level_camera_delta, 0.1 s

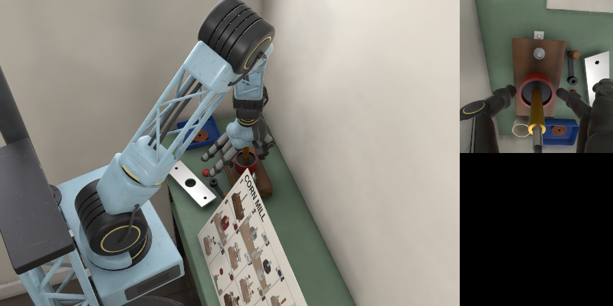R 42 1389 1136, -1 100 2, -95 0 -30, 79, tips 0 -52 176, 30 118 163, 0 50 178, -30 123 159. Camera 1482, 0 77 64, 100 1 0

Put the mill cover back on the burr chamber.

R499479500500500500501t500500500i500505495m500500500r500502498
